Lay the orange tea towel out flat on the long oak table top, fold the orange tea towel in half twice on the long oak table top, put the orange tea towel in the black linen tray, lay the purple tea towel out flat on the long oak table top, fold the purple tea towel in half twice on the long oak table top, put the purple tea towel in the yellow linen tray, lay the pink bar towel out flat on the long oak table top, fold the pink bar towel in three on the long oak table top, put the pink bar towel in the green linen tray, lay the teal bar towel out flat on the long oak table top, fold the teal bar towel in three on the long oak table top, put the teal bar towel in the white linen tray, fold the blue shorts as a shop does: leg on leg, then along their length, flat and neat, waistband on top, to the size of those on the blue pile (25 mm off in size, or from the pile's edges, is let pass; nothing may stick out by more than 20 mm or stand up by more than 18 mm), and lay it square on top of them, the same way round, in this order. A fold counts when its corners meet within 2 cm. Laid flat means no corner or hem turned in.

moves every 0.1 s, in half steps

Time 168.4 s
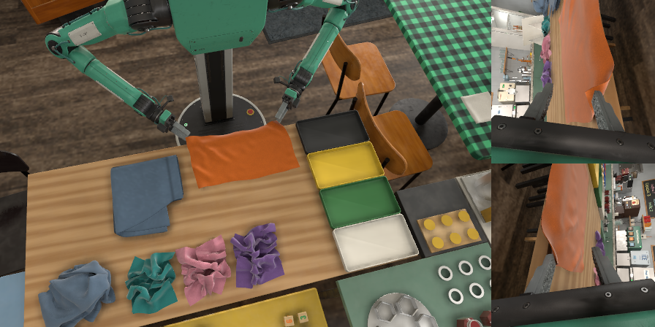C566 R452812415581531450527405484054e337752484 L547812435450531419516595527057e618754551

R511502495 L493502491
R513504493 L493502491
R511504493 L495502491
R511502493 L495504491
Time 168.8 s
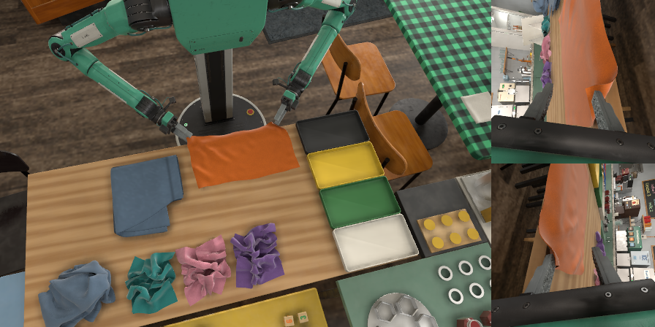C566 R454813413581531450527405484054e339755484 L545812433450531419516595527057e617757550

R511502495 L493504491
R508502497
hold
hold
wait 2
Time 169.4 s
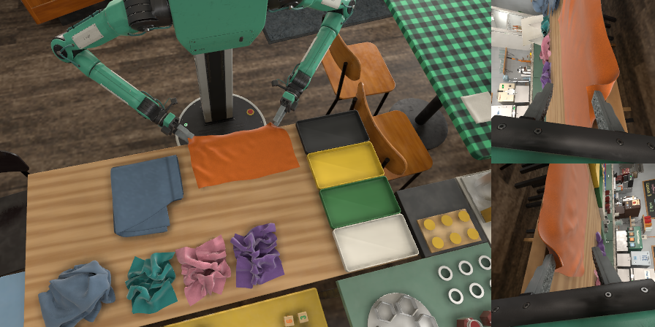C566 R456814413581531450527405484054e340757484 L545813432450531419516595527057e616759549

hold
R498498502 L500498502
hold
hold
R500498502
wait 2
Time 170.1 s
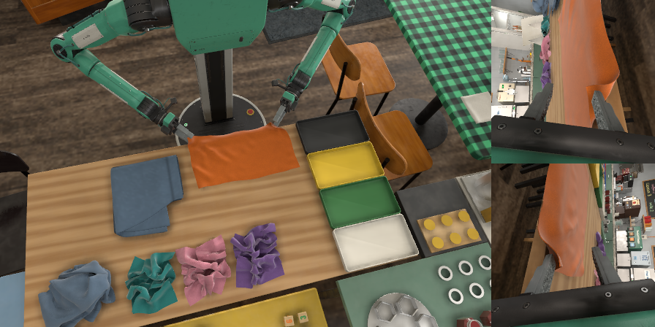C566 R456814413581531450527405484054e340757484 L545813432450531419516595527057e616759549

R502502500505500509500 L498502500509500495500
R502504498510500517500 L498504498517500490500
R502502498514500521500 L498502498521500486500
R502504500514500521500 L498502500521500486500
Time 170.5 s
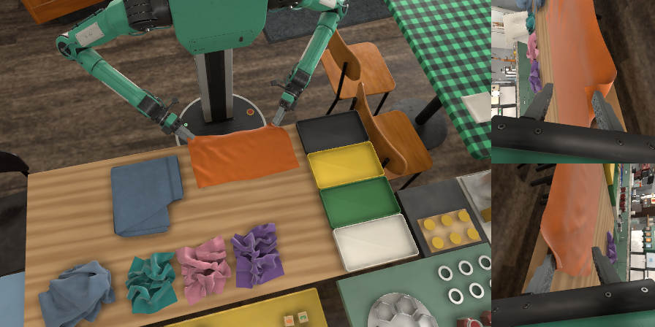C566 R456814412576545453538410477054e342760489 L544813432453545424523590538057e611762553

R502504500514500521500 L498504500521500486500
R502504498514500523500e532534525 L498504498521500486500
R502504498512500523500e532536517 L498504496521500486500
R502504498512500521500e530534505 L498504498521500486500
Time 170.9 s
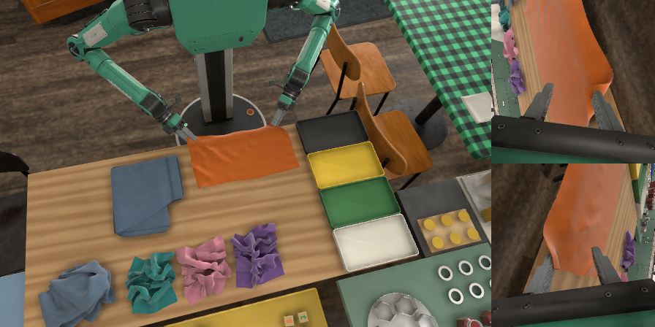C566 R457816412568561458552421468054e349766494 L544815431458561432532579552057e603769553

R502506498514500523500 L498506498523500486500
R504506498516500524500 L496506496526500484500
R504508498516500526500 L496508496526500484500
R504508498516500526500 L496508498524500484500
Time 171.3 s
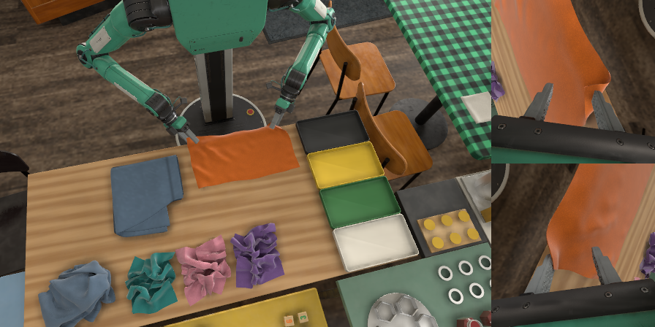C566 R457817411555576466565435460054e355774491 L543816430466576445540565565057e600776547

R504508498516500526500 L496508498524500484500
R502508498516500524500 L496506498525500486500
R502508498516500524500 L498506496525500486500e484536442
R502506500514500523500 L498506498523500486500
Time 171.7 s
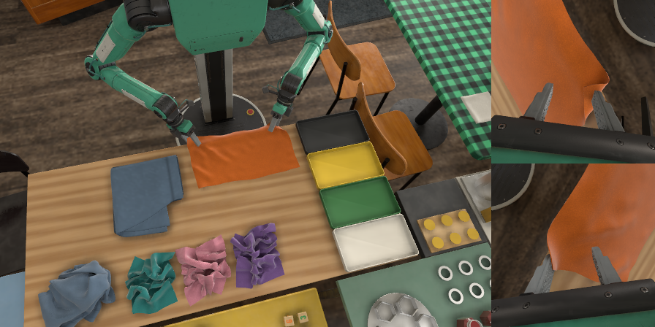C566 R458819411540588475575453454054e362781481 L543818429475588460546547575057e597784535

R502502500509500515500 L498504500515500489500
L500500502
R500498504
hold
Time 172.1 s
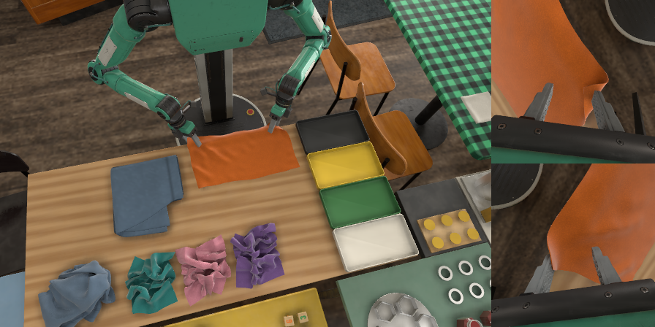C566 R458820411536591478577458452054e364784478 L543818429478591464548542577057e596786531

hold
hold
L503500506
R500500502 L505500513
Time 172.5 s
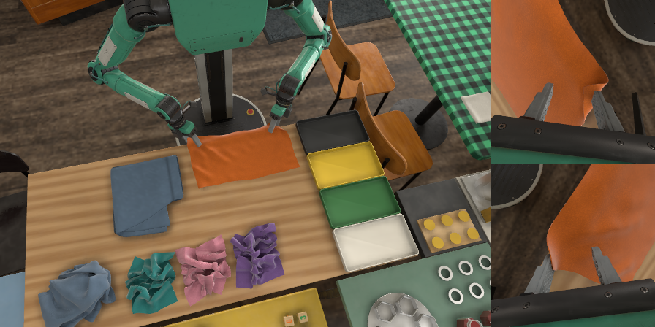C566 R458820411536591478577458452054e364784478 L543819430478591464548542577057e596786531

L507500515
L507502513
R500500502 L507502513
R498502502 L507502513
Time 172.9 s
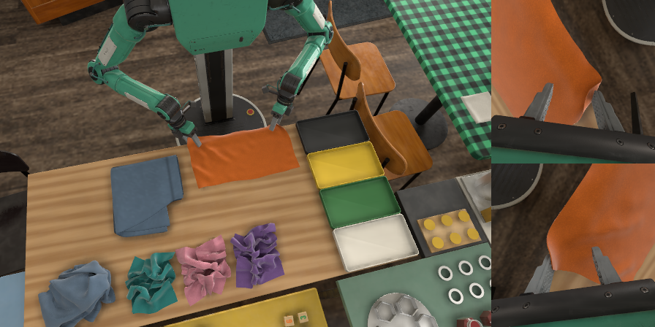C566 R458820411536591478577457452054e364784478 L544819432478591464548542577057e598784534

L503506508
L500512504
R500500500 L496516500
L496514498
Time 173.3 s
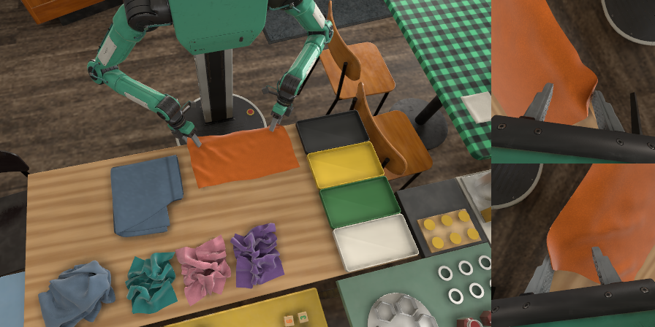C566 R458820411536591478577457452054e364784478 L544822433478591464548542577057e598783535

L498508500
hold
hold
hold
hold
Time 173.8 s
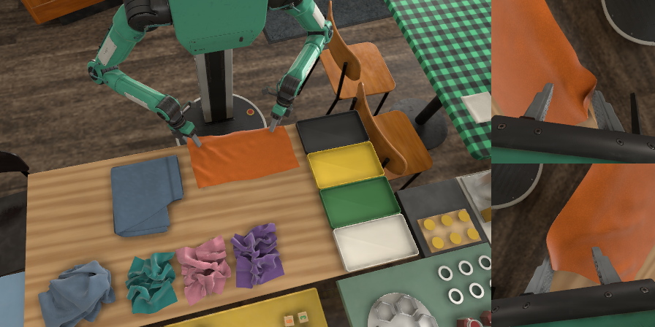C566 R458820411536591478577457452054e364784478 L544823433478591464548542577057e597783535

L498490498
L498484498
L498488500
hold
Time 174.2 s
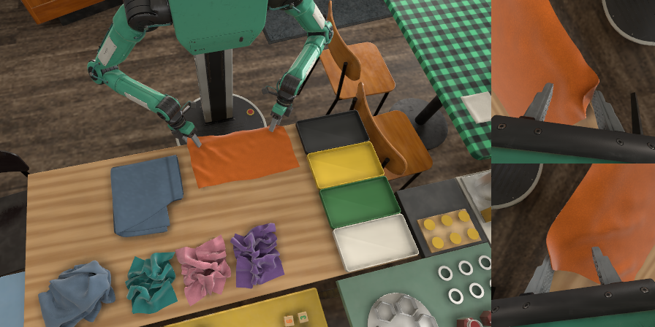C566 R458820411536591478577457452054e364784478 L544821432478591464548542577057e597784534

hold
R493502505500500500497 L503502506500500500497
R487506509500500500496 L505504511500500500496
R485506511500500500497 L507504513
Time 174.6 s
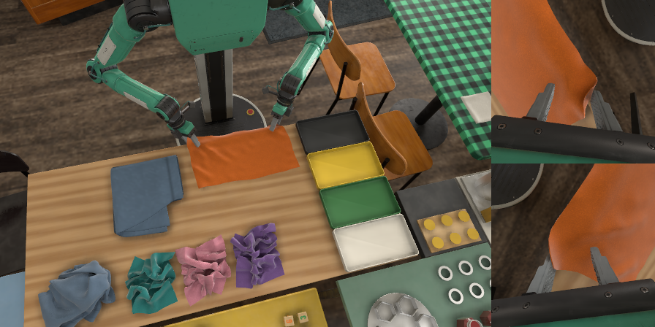C566 R457821411536591478577458452050e363783479 L545821433478591464548542577053e598783535

R485506509 L507502511500500500497
R491502505500500500497 L505500507
L502500504500500500497
R500498502500500500497
